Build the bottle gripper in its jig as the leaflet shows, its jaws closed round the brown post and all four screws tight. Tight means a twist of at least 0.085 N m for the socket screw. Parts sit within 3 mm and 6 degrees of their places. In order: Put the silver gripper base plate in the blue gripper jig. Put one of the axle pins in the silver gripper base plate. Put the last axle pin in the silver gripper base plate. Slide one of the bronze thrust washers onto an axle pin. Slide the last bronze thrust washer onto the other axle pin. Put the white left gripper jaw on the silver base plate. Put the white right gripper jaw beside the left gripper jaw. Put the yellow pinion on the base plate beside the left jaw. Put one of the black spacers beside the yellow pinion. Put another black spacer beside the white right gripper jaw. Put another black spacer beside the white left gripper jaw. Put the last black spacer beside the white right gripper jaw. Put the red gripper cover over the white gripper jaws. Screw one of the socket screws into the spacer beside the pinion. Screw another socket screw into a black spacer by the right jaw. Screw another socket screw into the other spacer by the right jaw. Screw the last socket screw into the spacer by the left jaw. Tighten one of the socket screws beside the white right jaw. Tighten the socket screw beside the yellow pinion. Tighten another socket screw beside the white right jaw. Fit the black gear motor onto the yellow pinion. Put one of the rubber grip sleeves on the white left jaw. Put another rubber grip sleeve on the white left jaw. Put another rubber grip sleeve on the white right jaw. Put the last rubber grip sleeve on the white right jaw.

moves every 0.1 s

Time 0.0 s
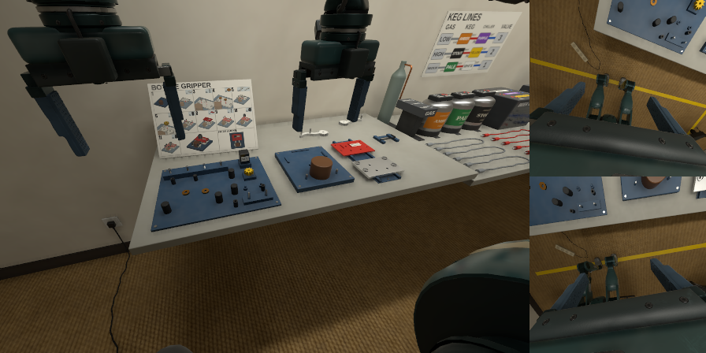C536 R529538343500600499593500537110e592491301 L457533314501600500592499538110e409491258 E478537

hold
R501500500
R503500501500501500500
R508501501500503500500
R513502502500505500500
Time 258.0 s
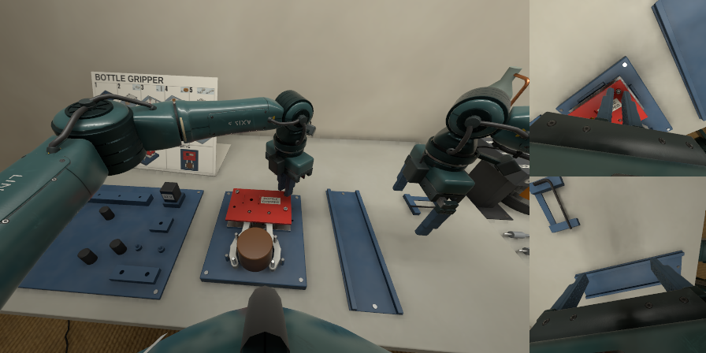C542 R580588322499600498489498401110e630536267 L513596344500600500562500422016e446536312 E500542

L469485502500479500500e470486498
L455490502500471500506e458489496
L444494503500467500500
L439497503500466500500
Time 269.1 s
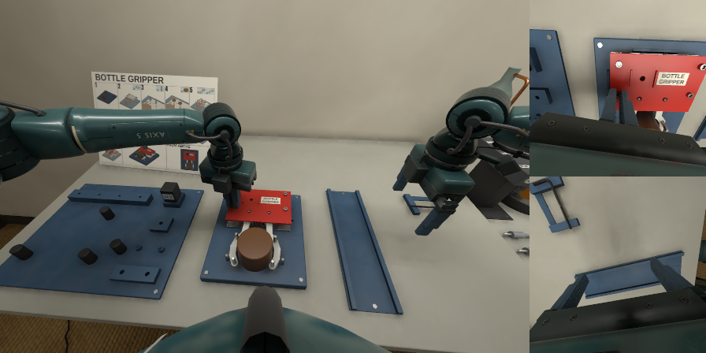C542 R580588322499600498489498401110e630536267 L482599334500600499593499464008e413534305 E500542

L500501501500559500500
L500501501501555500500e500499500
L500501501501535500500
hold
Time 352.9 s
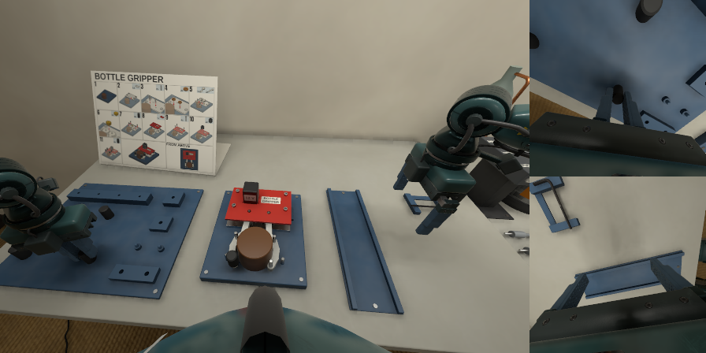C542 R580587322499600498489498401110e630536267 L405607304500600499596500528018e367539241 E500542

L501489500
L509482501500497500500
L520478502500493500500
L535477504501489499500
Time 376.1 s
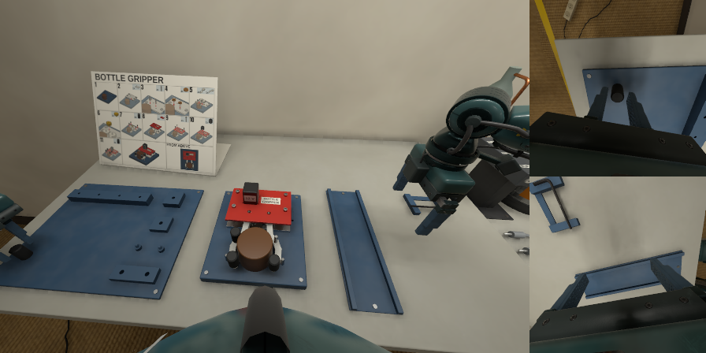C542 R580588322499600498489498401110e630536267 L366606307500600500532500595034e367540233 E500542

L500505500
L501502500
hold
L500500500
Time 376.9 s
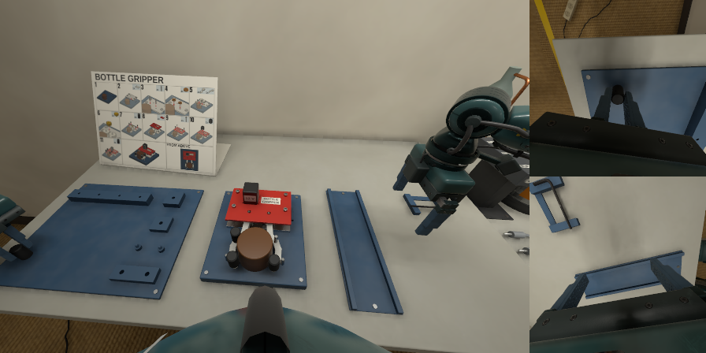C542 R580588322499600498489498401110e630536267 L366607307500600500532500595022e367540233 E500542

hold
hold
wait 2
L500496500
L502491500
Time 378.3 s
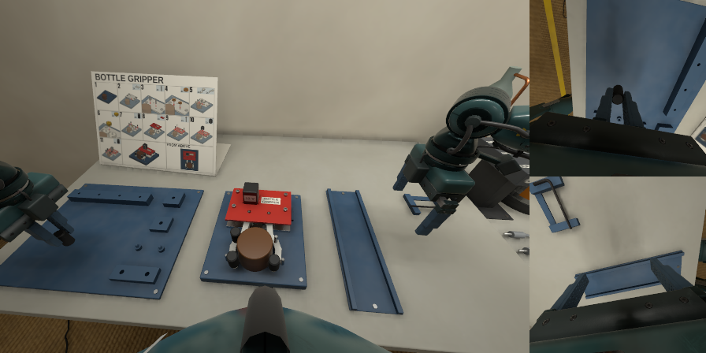C542 R580588322499600498489498401110e630536267 L398594308500600502514498599019e367539238 E500542

L563490502501491499500e505488534
L562490501501491499500e508485540
L562491502501490499500e511482545
L563492502501490499500e517483551
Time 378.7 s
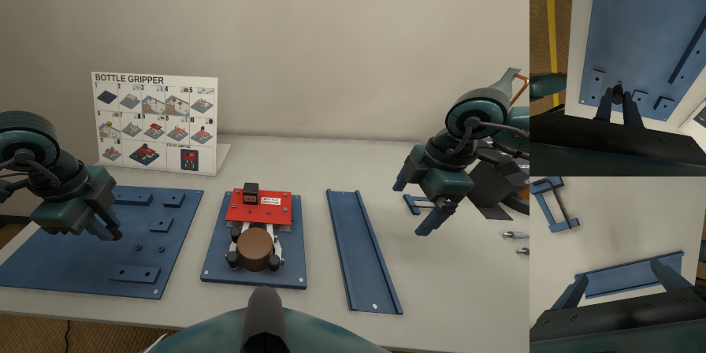C542 R580588322499600498489498401110e630536267 L428589309499600504498496600019e370533255 E500542

L563491501501491499500e523481553
L563492501501491498500e530480553
L563492502501491498500
L563492502501490499500
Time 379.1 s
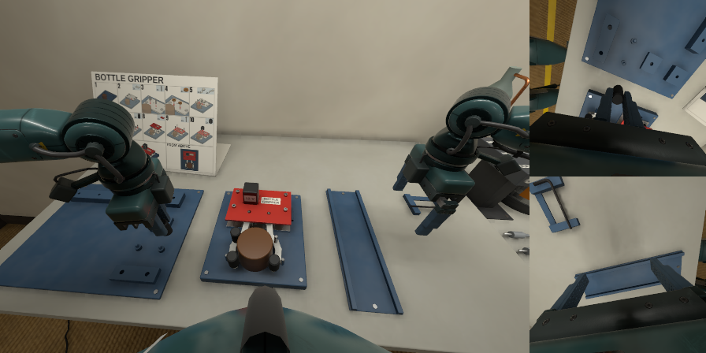C542 R580588322499600498489498401110e630536267 L452586309500600505487495599019e383524278 E500542

L563493501501490499500
L564494502502491498500
L564494502501491498500e558487538
L563495501501491498500e559487531
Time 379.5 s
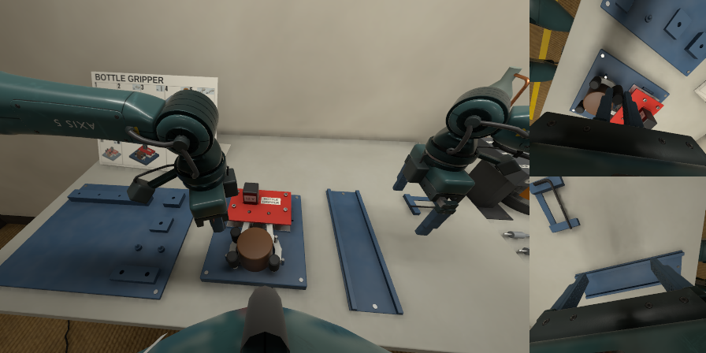C542 R580588322499600498489498401110e630536267 L479583310499600506473494596019e405518298 E500542

L561496501502491498500e559489524
L558499501501491499500
L547504502501492499500
L534510502501494499500
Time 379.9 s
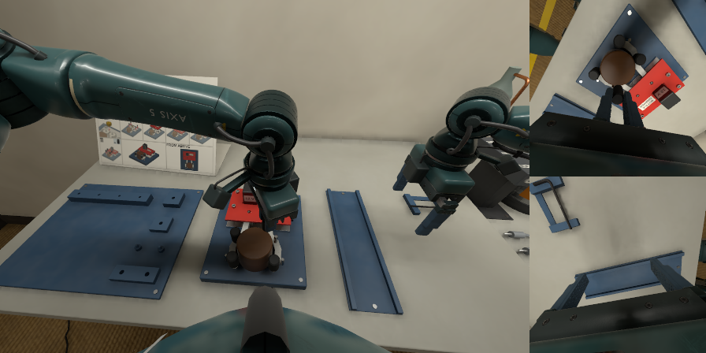C542 R580588322499600498489498401110e630536267 L504584310499600508460492591019e429516307 E500542

L517513501501496499500
L506512501
L501508501
L500504500
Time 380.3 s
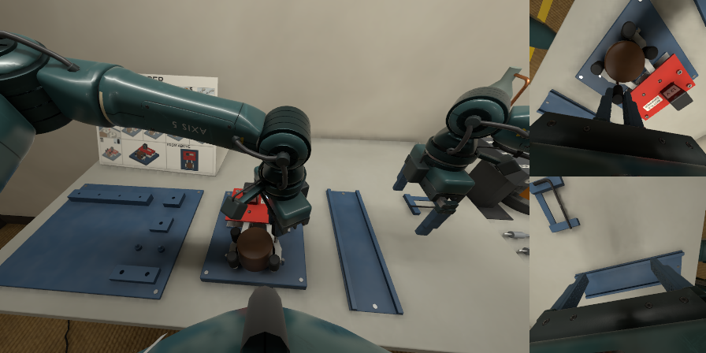C542 R580588322499600498489498401110e630536267 L507588311499600508457492590019e434518308 E500542

L500502500
hold
hold
hold
L500502500
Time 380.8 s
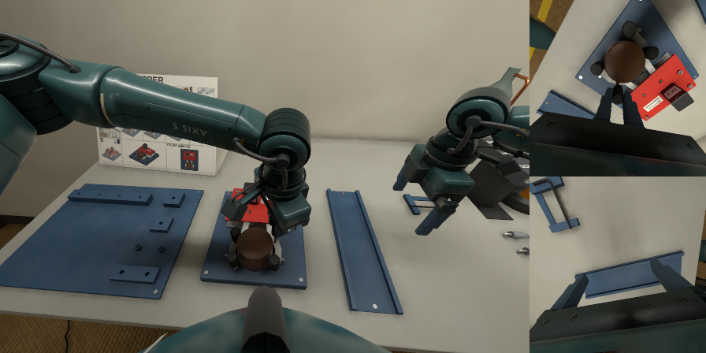C542 R580588322499600498489498401110e630536267 L507589311499600508458492590019e434518308 E500542

L500505501
L500508501499500500500
L500510501
L500509501
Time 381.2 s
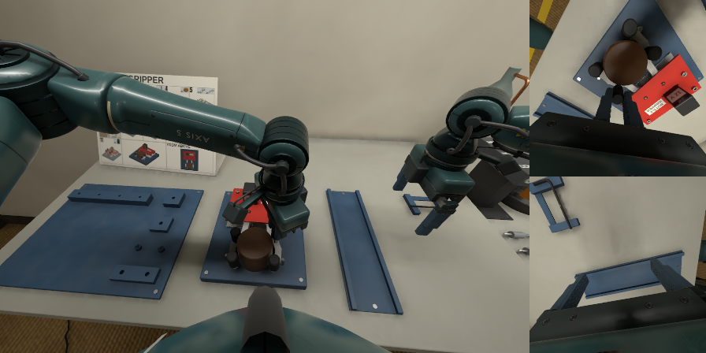C542 R580588322499600498489498401110e630536267 L507592311499600508458493590019e435520309 E500542

L500507501
L500505500
L500504500
hold
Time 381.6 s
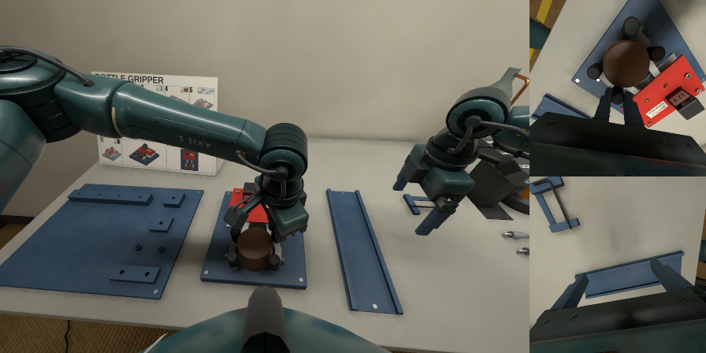C542 R580588322499600498489498401110e630536267 L507594311499600508458493590021e435521309 E500542

hold
hold
L500502500
L500505501
L500510501
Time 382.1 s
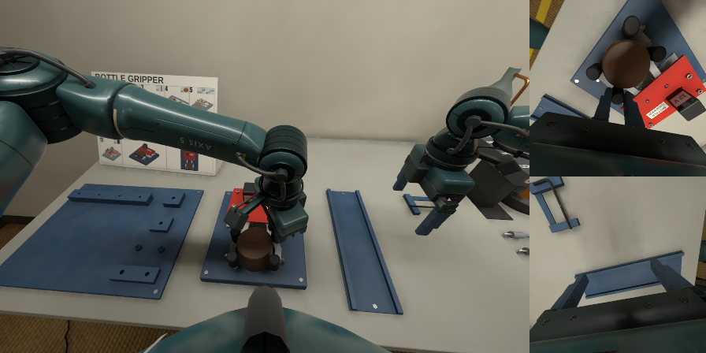C542 R580588322499600498489498401110e630536267 L507595311499600508458493590021e435522310 E500542

L500512501
L500512501
L500510501
L500510501
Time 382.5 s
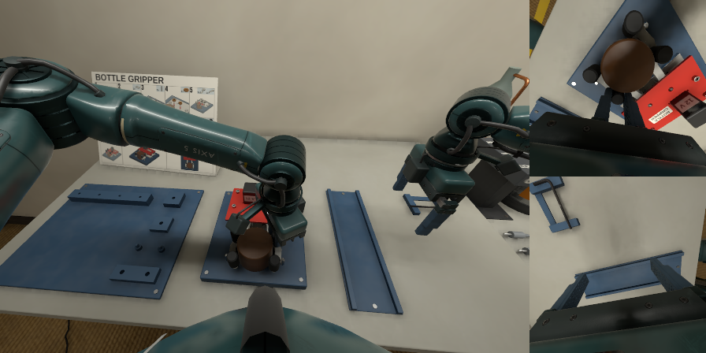C542 R580588322499600498489498401110e630536267 L507599312499600508458493590021e436524310 E500542

L500513502
L500514502
L500513502
hold
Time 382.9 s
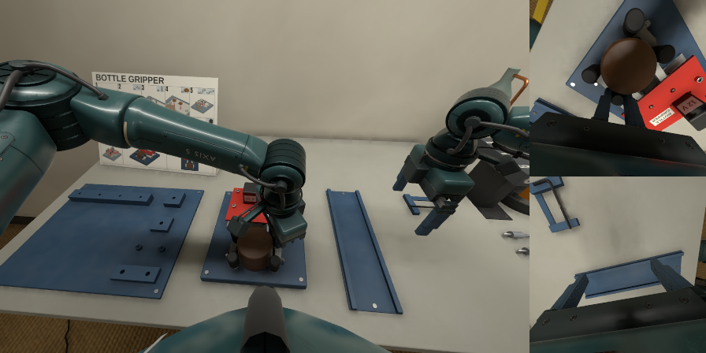C542 R580588322499600498489498401110e630536268 L508600312499600508457492590022e436525311 E500542

L499511502499500500500
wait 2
L499509501
L499507501
L499505501
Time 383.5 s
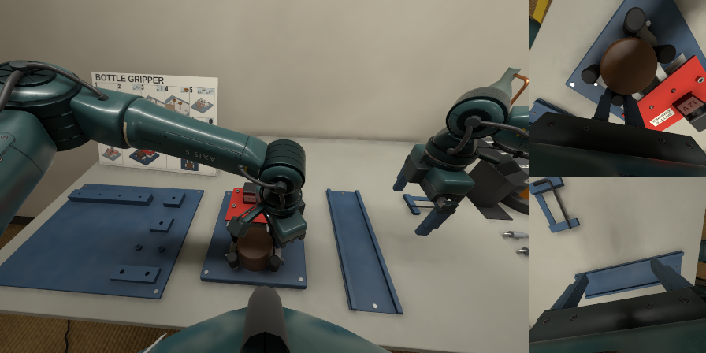C542 R580588322499600498489498401110e630536268 L508600312500600508457493590021e436525310 E500542

L499502501
L499499500
L499497500
L499496500
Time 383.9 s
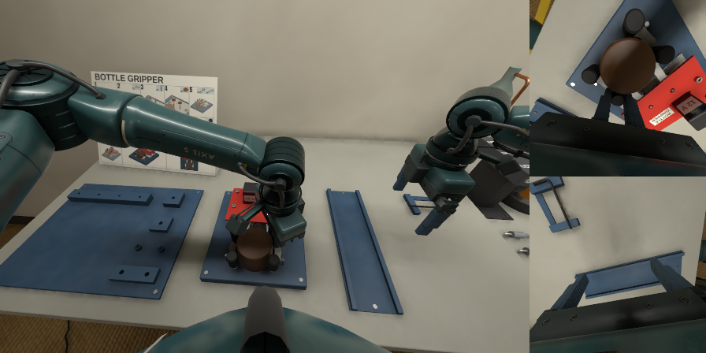C542 R580588322499600498489498401110e630536267 L507600312500600507458494590021e435525310 E500542

L500496500
hold
hold
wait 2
L500500500
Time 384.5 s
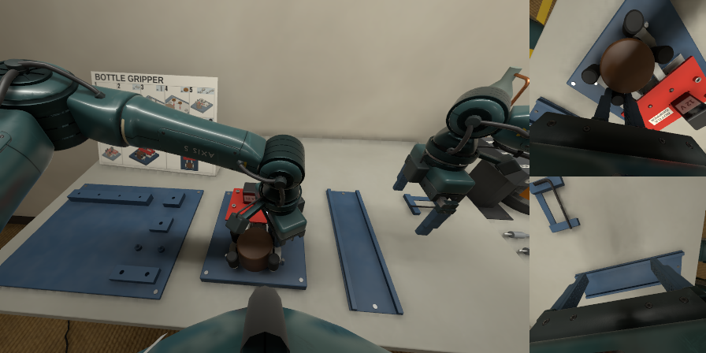C542 R580588322499600498489498401110e630536267 L507599312500600506457494590021e435525310 E500542

L499501500
L499501500501500500510
L499501500500500500508
hold
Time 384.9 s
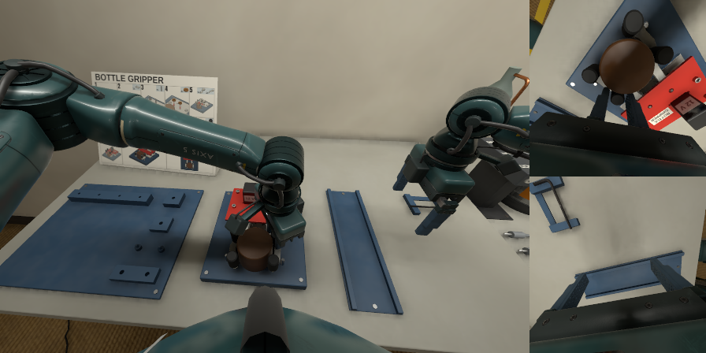C542 R580588322499600498489498401110e630536267 L507600312500600507457493590029e435525310 E500542

hold
L500499499
L500493499
L500484499
L499471498
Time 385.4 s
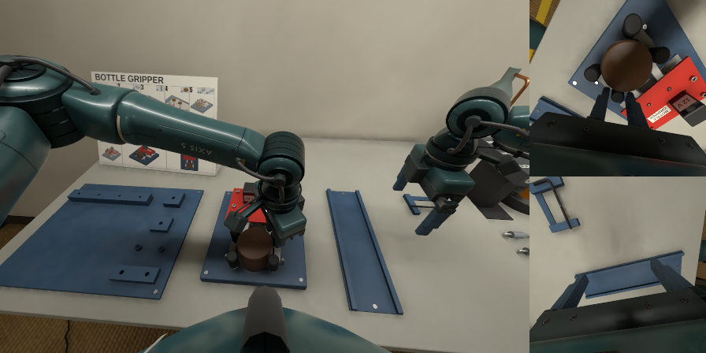C542 R580588322499600498489498401110e630536267 L507596311500600507457494590029e434523310 E500542

L496462496500500500531
L484465495
L470474494e469482488
L455484494e456488484
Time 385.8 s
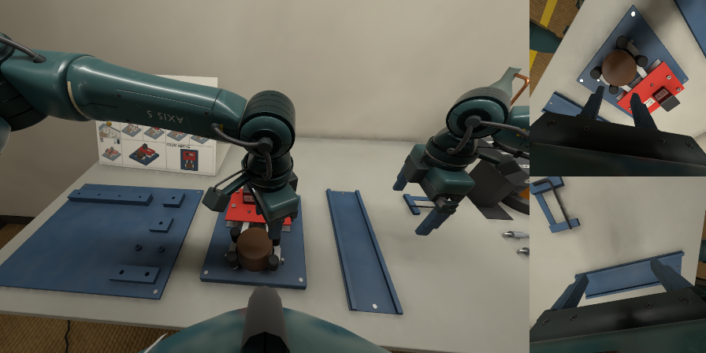C542 R580588322499600498489498401110e630536267 L500582309500600507457494590052e426515306 E500542

L446490493
L443494492500500501500
L446496492
L458497494
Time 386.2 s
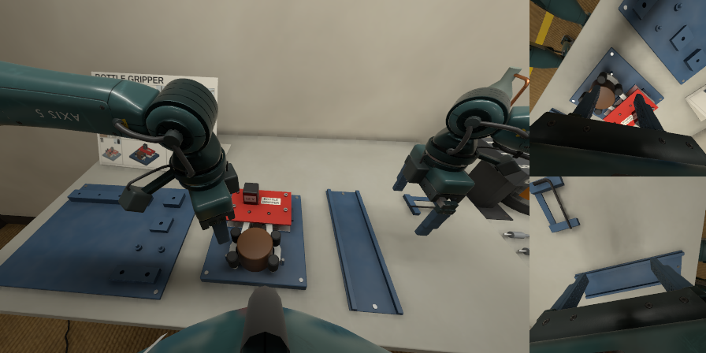C542 R580588322499600498489498401110e630536267 L478579306500600507457493590060e403515296 E500542

L472498497
L487499499
L496500499
hold
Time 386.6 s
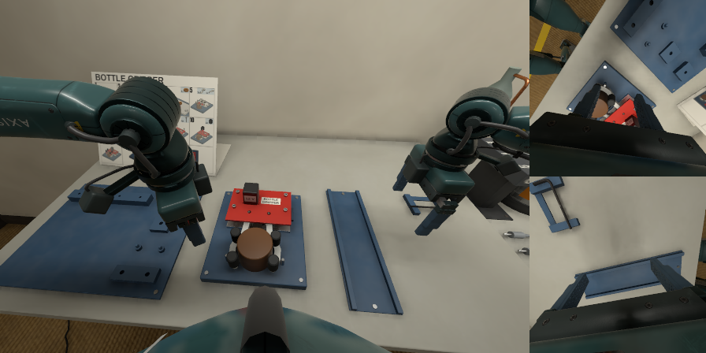C542 R580588322499600498489498401110e630536267 L470578305500600507458493590060e396517291 E500542

hold
hold
hold
hold
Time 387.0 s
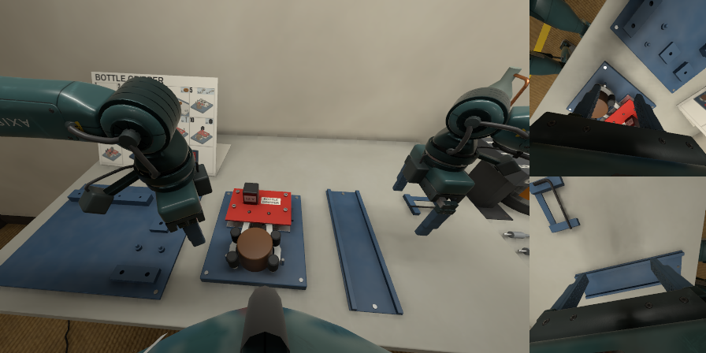C542 R580588322499600498489498401110e630536267 L470578305499600507457493590060e396517291 E500542

hold
hold
hold
hold
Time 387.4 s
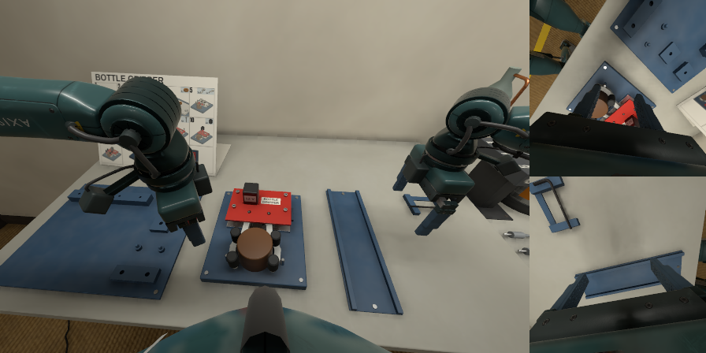C542 R580588322499600498489498401110e630536267 L470578305499600507457493590060e396517291 E500542

done
